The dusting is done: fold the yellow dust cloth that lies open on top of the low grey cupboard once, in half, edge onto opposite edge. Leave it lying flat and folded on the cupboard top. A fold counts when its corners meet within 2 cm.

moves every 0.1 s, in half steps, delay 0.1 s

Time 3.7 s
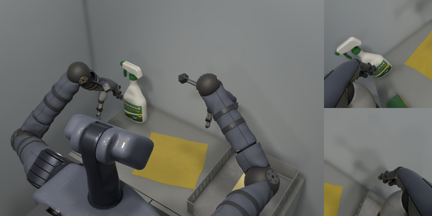C540 R544722508500600500559500581096t515488623i521606624m504606625r487607622l472604602e565713427 L449730531500600500441500419096t515512623i521394624m504394625r487393622l472396602e381737493

hold
R500494500 L500494500
R500482500e500482500 L500482500e500482500
R500466500e500466500 L500468500e498466499
R501454498e500456500 L499454497e502456501
R499448497e499454502 L499448497e502454504
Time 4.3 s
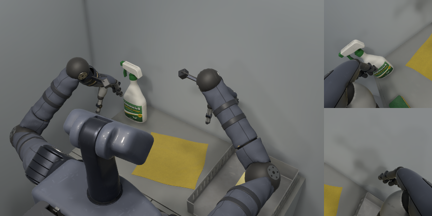C540 R544717508500600500559500581096t515488623i521606624m504606625r487607622l472604602e565709427 L449724532500600500441500419096t515512623i521394624m504394625r487393622l472396602e381733493

R500450500e499454502 L500450500e502454504
R500458500e500458500 L500458500e501458503
R500466500e501464498 L500466500e498464499
R500466500e500466500 L500464500e501464498
R500462500e500462500 L501462498e501462498
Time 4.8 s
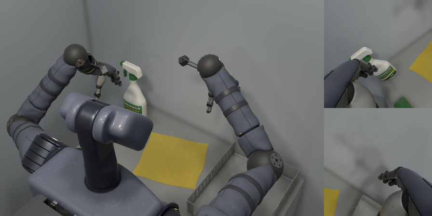C540 R543706508500600500559500581096t515488623i521606624m504606625r487607622l472604602e565697427 L449713532500600500441500419096t515512623i521394624m504394625r487393622l472396602e381721494

R500468500e501464498 L501468498e498464496
R501482498e502478497 L500484500e497478494
hold
hold
hold
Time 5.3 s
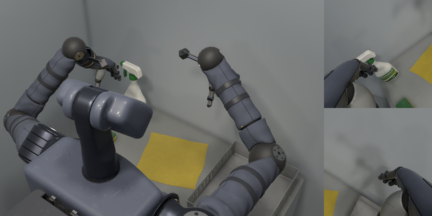C540 R544700508500600500559500581096t515488623i521606624m504606625r487607622l472604602e565690427 L449707531500600500441500419096t515512623i521394624m504394625r487393622l472396602e381715493

hold
R496510500500498500500t500501501i500499501m500498500r500498500l500499501e506496497 L508506498500498500500t500499500i500501500m500502500r500502500l500501501e491490499
R490524501500496500500t500510501i500490501m500490500r500490500l500493504e512494491 L519518495500496500500t500490501i500510501m500510500r500510500l500507504e479482497
R486540501502494501500t500512501i500487501m500488500r500488500l500492504e517496487 L529532494501494498500t500488501i500513501m500512500r500512500l500508504e480480495
R481554501502492501500t500514501i500487500m500488500r500488500l501492504e514508487 L539542492501494498500t500486501i500513501m500512500r500512500l501508504e492494498
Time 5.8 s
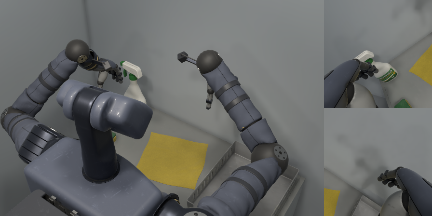C540 R542704508500600500558500582090t515494624i521598625m504600625r488600622l472600605e566690426 L452710531500600500443500418090t515506624i521402625m504400625r488400622l472400605e379713493

R478568501502490501500t500513500i500488500m500488500r500488500l501492503e507530488 L547554490501492498500t500487500i500512500m500512500r500512500l501508503e515516502
R477576503502488501500t500512500i500488500m500488500r500488500l500492503e501544491 L552560490499490497500t500488500i500511500m500512500r500512500l500508503e531536502
R477580503502488501500t500512500i500488500m500488500r500488500l500490502e499548490 L553566491499490497500t500488500i500510500m500512500r500512500l500509502
R480582502502488501500t500504500i500498500m500499500r500494500l500491501e500546488 L552568490501490498500t500496500i500501500m500501500r500506500l500508501
R481582501502488501500t501517498i500492499m500496499r500495500l500492500 L545570489501490498500t501483498i500508499m500504499r500505500l500508500
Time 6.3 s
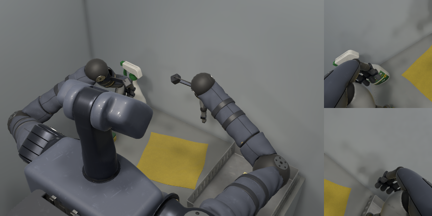C540 R536723509499600501549499587051t515514624i521579625m504581625r488581622l473585610e568698423 L465726529502600500450501414052t515486625i521420626m504419625r488419622l472414610e383718493

R484582500502488501500t500502500i500498500m500495500r500497500l500497499 L542572492501490498500t500498500i500504500m500505500r500503500l500503500
R487582502502488501500t499500500i500498500m500495500l500498500 L537576491501490498500t499500500m500505500l500503500
R490582501502488501500m500497500l500499500 L534576492501490498500t500496500i500504500m500501500
R493582500502488501500t500498500m500499500 L531578495501490498500t500502500i500500499m500501500
R495582501502488501500e497534482 L526580494501490498500t500502500i500499500e521544471
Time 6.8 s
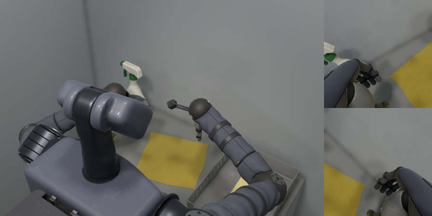C540 R532746510499600502538498592044t515518624i521576625m504577625r488577622l472579609e567710419 L476746527503600501458502409040t515479624i521426625m504423625r488423622l472421610e390729489

R496580500502490501500e496530484 L524578495501490498500e521544468
R498576499502490501500 L521574496501490498500
R498566499502490501500 L515564497500492500500
R500552500500492500500 L514552496500494500500
R500538500 L510536499501496498500
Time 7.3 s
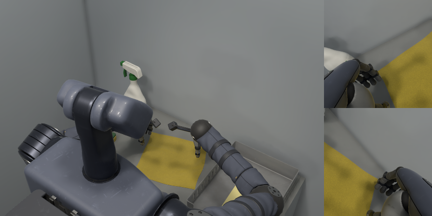C540 R532766510498600503529498596044t515517624i521576625m504576625r488577622l472579609e566719414 L481766526503600501466502406044t515482624i521424626m504424625r488423622l472421610e395739482

R498526499502496501500 L505526499
R498512499 L503512499500498500500
hold
hold
hold
R501514498 L499514497
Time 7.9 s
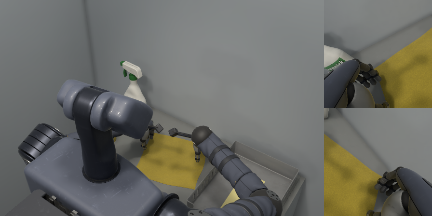C540 R531771510497600503527497596044t515517624i521576625m504576625r488577622l472579609e565722413 L483770526504600501468502405044t515482624i521424626m504424625r488423622l472421610e397742480

R503530495500502500500 L500530496
R503538495 L504538493
R505536496 L503538495
R503530495 L502530497
R502520497e500502500 L502518497500498500500
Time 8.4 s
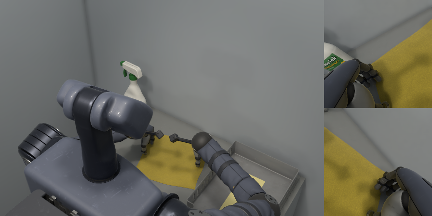C540 R532778509497600503528498596044t515517624i521576625m504576625r488577622l472579609e564725411 L483778525504600501468502405044t515482624i521424626m504424625r488423622l472421610e396744477

L501508498
L501508498500500500500
L500508500
Lt502502501
hold
Rt500499501 L500506500
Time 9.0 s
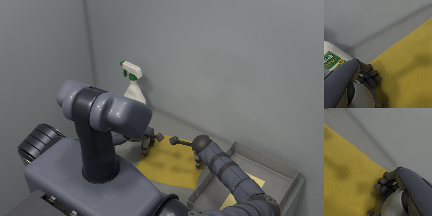C540 R532779508497600504528497596043t515518624i521576625m504576625r488577622l472579609e564725411 L483779524504600501468503405043t514481624i521424626m504424625r488423622l472421610e397745477

R502504501t500503501i500496500m500496500r500496500l500496500 L500504500t501497500i500505500m500504500r500504500l500502500
Rt500504500i500495500m500495500r500495500 Lt501496500m500505500r500505500l500503500
Rt500505500m500495500r500495500l500496500 Lt501496500i500506500m500505500r500505500l500503500
Rt500505500i500495500m500495500r500495500l500495500 Lt501496500i500506500m500505500r500505500l500503500
Rt500505500i500496500m500495500r500495500 Lt500496500i500506500m500505500r500505500l500504500
Rt500505500i500495500m500495500r500495500l500495500 Lt500496500i500506500m500505500r500505500
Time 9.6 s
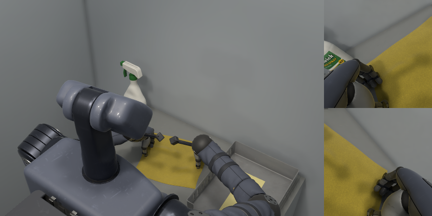C540 R532779508497600503528498596034t515521625i521571625m504570625r488571622l472573609e564725411 L483779524504600501468502405033t515478624i521431626m504430625r488429622l472424610e397745477

Rt500505500i500495500m500495500r500495500l500495500 Lt500496500i500506500m500505500r500505500l500504500
Rt500505500i500495500m500495500r500495500l500495500 Lt500495500i500506500m500505500r500505500l500504500
Rt500506500i500495500m500495500r500495500l500495500 Lt500495500i500506500m500505500r500505500l500505500
Rt500506500i500495500m500495500r500495500l500494500 Lt500495500i500506500m500505500r500505500l500505500
Rt500506500i500495500m500495500r500495500l500494500 Lt500495500i500506500m500505500r500505500l500506500
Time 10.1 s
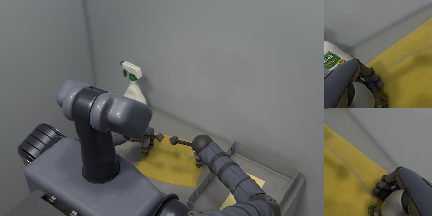C540 R532779508497600503528497596020t515527625i521563625m504562625r488563622l472566609e564725411 L483779524504600501468502405019t515473625i521440626m504438625r488437622l472431610e397745477

Rt500506500i500495500m500495500r500494500l500494500 Lt500495500i500506500m500505500r500505500l500506500
Rt500506500i500495500m500495500r500494500l500494500 Lt500495500i500507499m500505500r500505500l500506500
Rt500506500i500495500m500495500r500494500l501494500 Lt500495500i500507499m500505500r500505500l500506500
Rt500506500i500495500m500495500r500494500l501494500 Lt500494500i500506499m500505500r500505500l501506500
Rt500506500i500494500m500495500r500494500l500494500 Lt500494500m500505500r500506500l501506500
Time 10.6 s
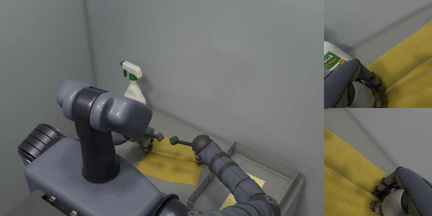C540 R532779508497600504528497596004t515536625i521555626m504554625r488554622l472556609e564725411 L483779524504600501468503405004t515467625i521450625m504446625r488445622l472440610e397745477

Rt500507500i500494499m500495500r500495500l500495500 Lt500493500m500505500r500506500l500506499
Rt500508499i500494498m500495499 Lt500495498m500501499l500507499
Rt500508498i500496499m500498499 Lt501490497i499505498m500503499
Rt501513495i499493497m500497498 Lt501486495i499507497m500504498
Rt501514495i499492497 Lt501485496r500501500
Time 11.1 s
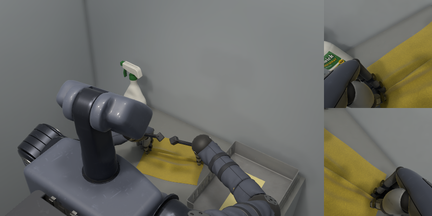C540 R532779508497600504528497596000t515538626i522552626m504550626r488547622l472549610e564725411 L483779524504600501468503405000t515465625i521452625m504450625r488452622l472450609e397745477

hold
L500504500
R500498500 L500498500
R500490500 L499490502
R502478501 L499476502
R501466498 L498466499
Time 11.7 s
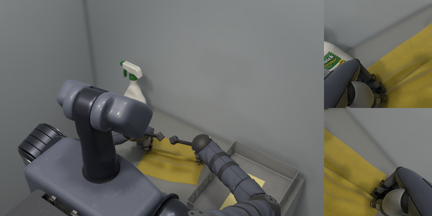C540 R532779508497600503528498596000t515539626i522551626m504550626r488547622l472549610e564725411 L483778524504600501468502405000t514465626i521453625m504451625r488453622l472451609e397745477

R499460497 L499462497
R501464498 L500464500
R502472501 L502472501
R502482501 L500482500
L500490500
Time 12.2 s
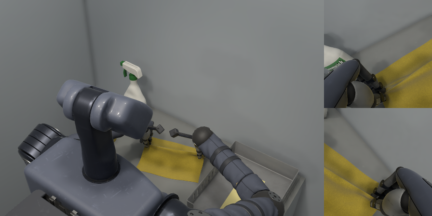C540 R532770508497600504528497596000t515539626i522551626m504550626r488547622l472549610e566722412 L483770524504600501468502405000t514465626i521453625m504451625r488453622l472451609e398743480

hold
R500500500
hold
hold
R503486523 L503486523
R506470545 L505472547e514480529
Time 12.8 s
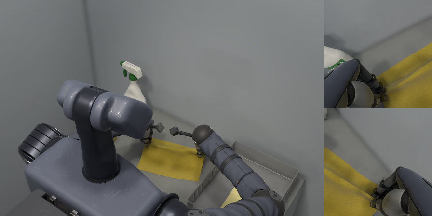C540 R532769508497600503528497596000t515539626i522551626m504550626r488547622l472549610e566721412 L483768524504600501468502405000t514465626i521453625m504451625r488453622l472451609e398743480

R509460565 L509462565
R510458575 L510458575
R511452573 L511452573
R510452563 L510452563
R507458543 L506456542
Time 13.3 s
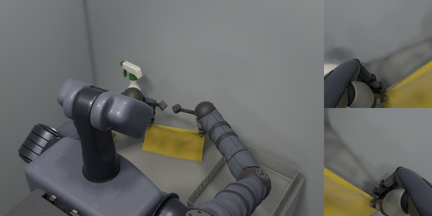C540 R535758525497600503528498596000t515539626i522551626m504550626r488547622l472549610e559713424 L486758541504600501468502405000t514465626i521453625m504451625r488453622l472451609e405736489

R503466523 L502466524
R500478507e499482509 L500480507
R499490497503502499500 L500492496503500499500
R496510479506502497500 L493508480508500498500
R490526462515500495500 L489524464515500495500
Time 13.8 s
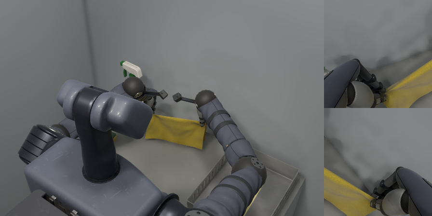C540 R535751531498600504528496596000t515539626i522551626m504550626r488547622l472549610e556707429 L486751547504600503468504405000t514465626i521453625m504451625r488453622l472451609e408733493

R485542445523500492500 L482542446523500492500
R481554433527500493500 L479554432527500493500
R477562427530500492500 L477560427530500492500
R477562427531500490500 L477562427531500490500e434528425
R478558430531500490500 L478558430532500488500e442524425
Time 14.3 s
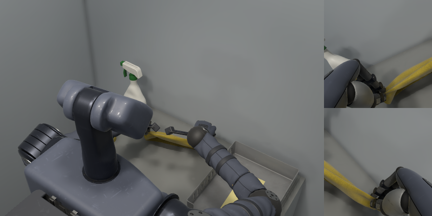C540 R531764516505596528527472592000t515539626i522551626m504550626r488547622l472549610e565723413 L482764531511596526470528409000t514465626i521453625m504451625r488453622l472451609e393741479

R480550435531500490500 L480550435531500490500e453522425
R483538444528500491500 L482536446528500491500e466518434
R487526458525500493500 L487524458525500493500
R491516472517500494500 L491516472516500496500
R494508483509500496500 L494508483509500496500
